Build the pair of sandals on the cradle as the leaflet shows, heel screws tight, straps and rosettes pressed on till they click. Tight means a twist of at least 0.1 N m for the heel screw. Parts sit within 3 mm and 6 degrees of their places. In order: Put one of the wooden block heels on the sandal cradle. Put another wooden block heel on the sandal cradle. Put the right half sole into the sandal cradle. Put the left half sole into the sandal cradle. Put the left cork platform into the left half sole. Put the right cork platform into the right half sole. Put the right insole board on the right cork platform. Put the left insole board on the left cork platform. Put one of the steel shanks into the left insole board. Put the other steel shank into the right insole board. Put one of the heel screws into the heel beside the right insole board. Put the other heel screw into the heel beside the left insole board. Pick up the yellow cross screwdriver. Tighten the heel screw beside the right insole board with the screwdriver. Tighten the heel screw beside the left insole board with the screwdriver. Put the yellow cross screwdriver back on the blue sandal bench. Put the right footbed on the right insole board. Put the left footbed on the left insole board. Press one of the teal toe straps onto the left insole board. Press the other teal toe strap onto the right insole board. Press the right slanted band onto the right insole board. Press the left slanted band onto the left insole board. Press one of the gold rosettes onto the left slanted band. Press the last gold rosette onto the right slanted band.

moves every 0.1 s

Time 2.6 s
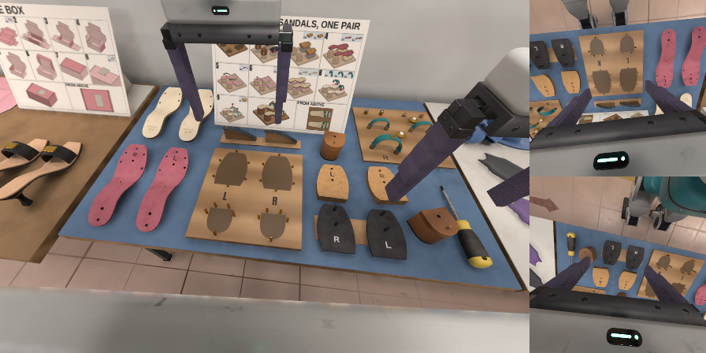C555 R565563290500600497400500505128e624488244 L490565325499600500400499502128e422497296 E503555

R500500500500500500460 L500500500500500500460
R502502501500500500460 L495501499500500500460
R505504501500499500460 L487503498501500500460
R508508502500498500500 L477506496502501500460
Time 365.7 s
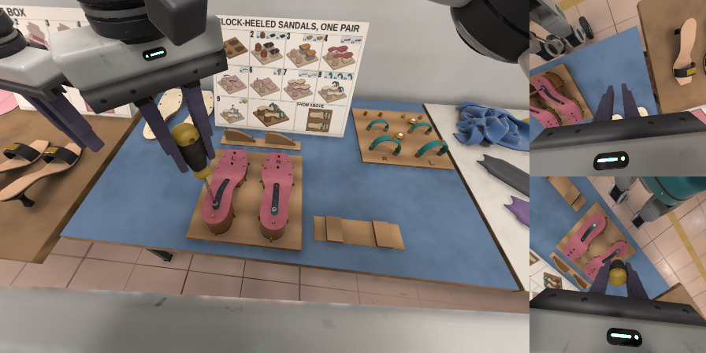C555 R477563305502600499418501443032e551509300 L415579321499600500404499528019e374522263 E503555

R500503500
R500503500
R500502500
R500503500
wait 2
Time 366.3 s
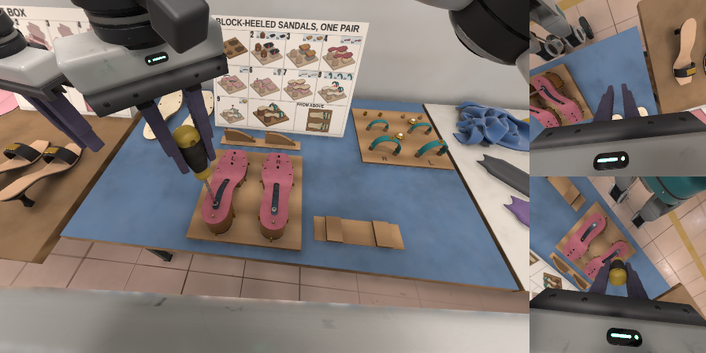C555 R477564305502600499418501443032e551510300 L415579321499600500404499528019e374522263 E503555

R500502500
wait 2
R500503500
hold
R500504500
hold
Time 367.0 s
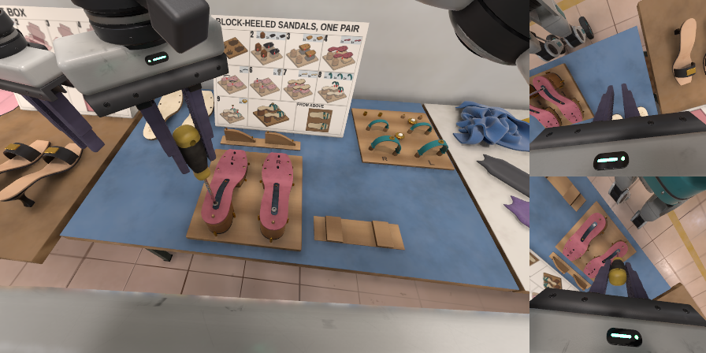C555 R477564305502600499418501443032e551510300 L415579321499600500404499528019e374522263 E503555

R500504501499506500500
R500504501499518500500
R500504500500526500500
R500504500500529500500
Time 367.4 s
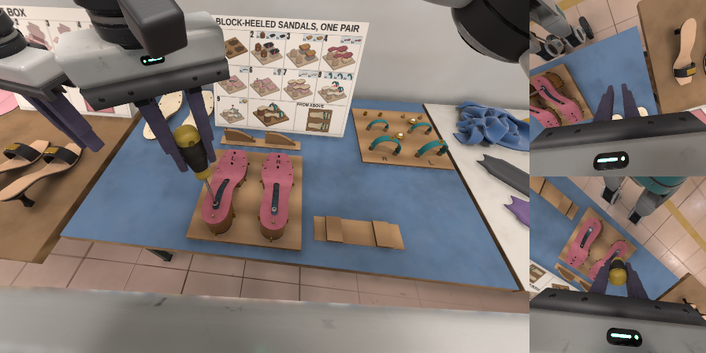C555 R477564305501600498407500463032e551509300 L415579321499600500404499528019e373522263 E503555

R500504500500529500500
R500504500500529500500
R500504500500529500500
R500504500500529500500
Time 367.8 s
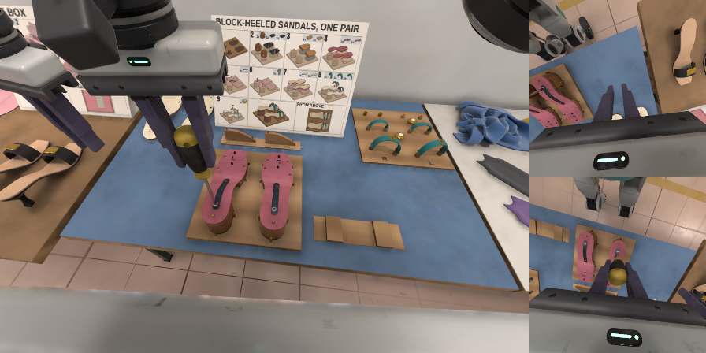C555 R478564305500600498400500505032e551507300 L415579321499600500404499528019e374522263 E503555

R500504500500529500500
R500504500500529500500
R500504500500529500500
R500504500500529500500
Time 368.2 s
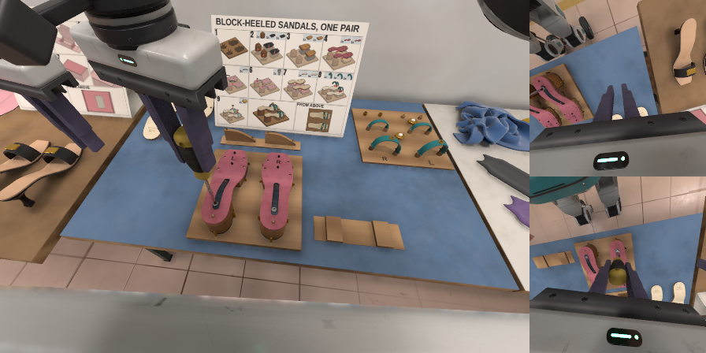C555 R479564304499600498412500547032e551505299 L415579321499600500404499528019e374522263 E503555

R500504500500529500500
R500504500500529500500
R500504500500529500500
R500504500500529500500
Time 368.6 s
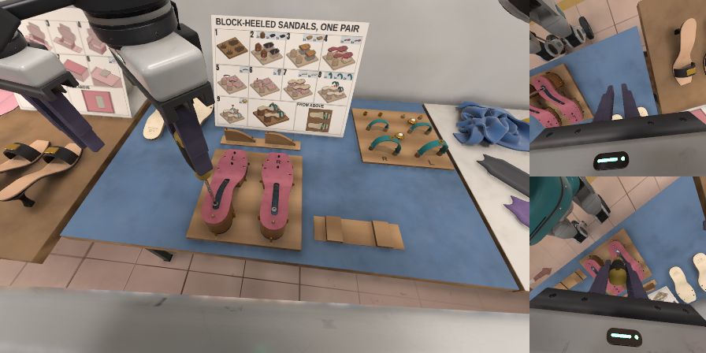C555 R479564303499600499439500580032e551503298 L415579321499600500404499528019e374522263 E503555

R500504500500529500500
R500504500500529500500
R500504500500529500500
R500504500500529500500
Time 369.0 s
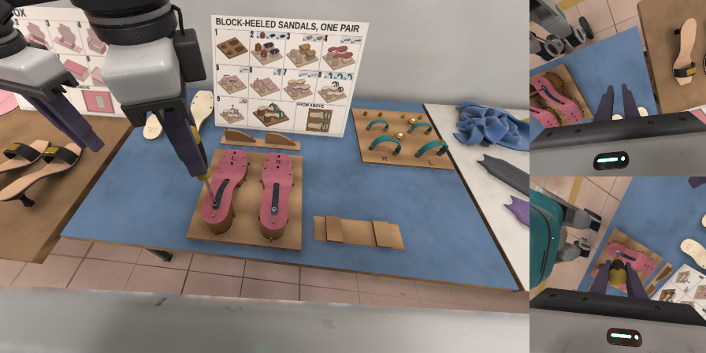C555 R479564302498600500478500598032e551500296 L415579321499600500404499528019e374522263 E503555

R500504500500529500500
R500504500500529500500
R500504500500529500500
R500505500500529500500
